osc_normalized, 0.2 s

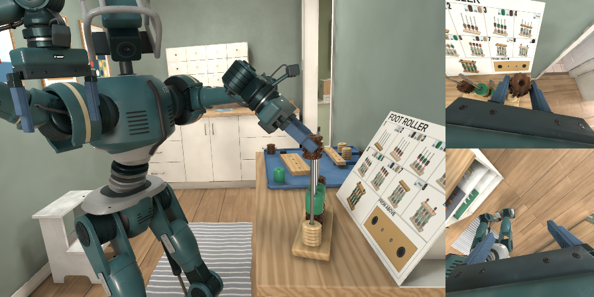R 259 -326 346, 0 0 -100, 0 -100 0, 110. L 599 6 252, 71 18 -68, 24 -97 0, 41. Base. Camera 807 -593 408, -57 78 -25, 81 58 -7

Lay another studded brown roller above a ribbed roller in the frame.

[0.000, 0.000, 0.000, 0.000, 0.000, 0.000, -1.00, 0.002, 0.001, -0.126, 0.000, 0.000, 0.000, 0.44, 0.000, 0.000, 0.000]
